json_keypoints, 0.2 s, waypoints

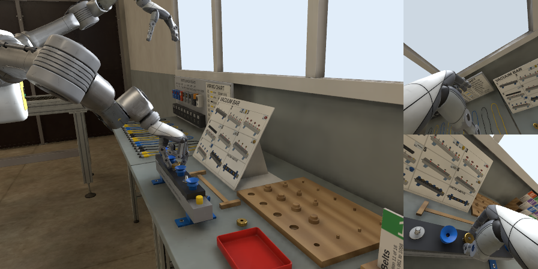R 496 -418 93, 0 0 -100, 82 -57 0, 10, tips 16 33 134, 16 70 135, 7 49 68, -12 47 60. L 674 -30 505, 0 0 -100, -100 0 0, 104, tips 9 10 133, 25 -112 135, 6 -113 135, -11 -113 131. Camera 85 -1242 415, 51 82 -24, 84 -54 -5
{"right": {"points": [496.1, -417.7, 213.2, 483.7, -409.4, 93.2, 508.7, -426.6, 93.3], "thumb": [15.7, 32.9, 133.7], "index": [16.2, 70.1, 134.8], "middle": [7.1, 48.7, 67.5], "ring": [-11.5, 47.1, 60.0]}, "left": {"points": [674.4, -30.2, 625.4, 612.3, -29.9, 505.6, 736.0, -29.9, 505.3], "thumb": [8.8, 9.9, 133.1], "index": [24.9, -112.5, 134.8], "middle": [6.5, -112.6, 135.3], "ring": [-11.4, -113.2, 131.3]}}

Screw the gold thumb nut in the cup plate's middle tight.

{"right": {"points": [496.5, -417.0, 214.0, 487.3, -411.4, 94.1, 503.5, -423.6, 94.0], "thumb": [15.7, 56.1, 125.7], "index": [20.2, 45.4, 125.9], "middle": [7.1, 48.2, 68.0], "ring": [-11.6, 47.2, 60.0]}, "left": {"points": [674.0, -29.7, 625.7, 611.9, -29.5, 505.9, 735.6, -29.5, 505.6]}}
